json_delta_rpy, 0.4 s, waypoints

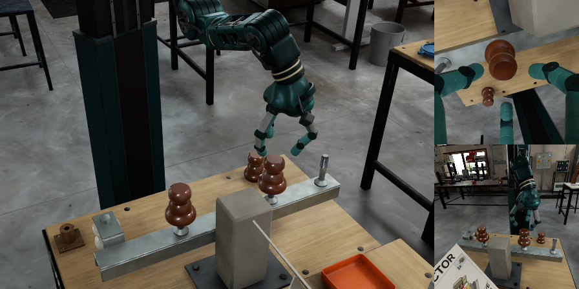R 581 -139 283, -12 -9 -99, -89 -43 14, 65, tips 0 -41 152, 35 20 152, -35 20 152. Base. Camera 1074 -875 878, -55 62 -56, 74 67 1

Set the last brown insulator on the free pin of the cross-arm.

{"arm": {"position": {"x": -30.4, "y": 30.1, "z": 15.5}, "rotation": {"roll": -13.8, "pitch": -0.9, "yaw": 48.5}, "grip": 0.50, "thumb": {"thumb_x": 0.0, "thumb_y": -4.0, "thumb_z": 0.3}, "index": {"index_x": 4.2, "index_y": 2.8, "index_z": 0.5}, "middle": {"middle_x": -3.8, "middle_y": 1.8, "middle_z": -0.6}}, "base": {"forward": 0.1, "left": 0.0, "turn_left": 0.0}}
